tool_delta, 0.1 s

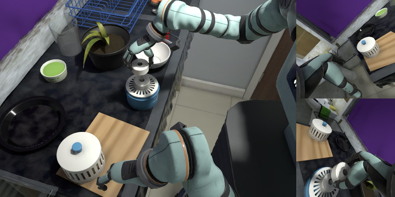R -30 578 596, 0 100 0, -99 0 -13, 50, tips 13 6 104, 18 68 105, 3 70 105. L -44 527 187, 0 100 0, 100 0 -5, 81, tips 13 10 103, 18 -89 104, 3 -89 105. Base. Camera 768, 0 78 62, 100 0 0

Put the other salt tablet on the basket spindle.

R491497511500500500485t502520497i499488498m500492498 L500500500 B500500500
